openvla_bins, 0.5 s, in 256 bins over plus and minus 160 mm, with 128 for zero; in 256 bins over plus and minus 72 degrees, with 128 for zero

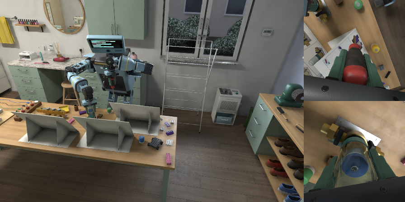R -539 95 1617, -3 85 52, -84 26 -47, 57. L -340 -151 1576, -3 86 51, 75 -32 58, 29. Base. Camera 1057, 3 -86 -52

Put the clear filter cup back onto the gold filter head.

128 130 131 128 128 128 109 128 128 128 128 128 128 0 128 128 128
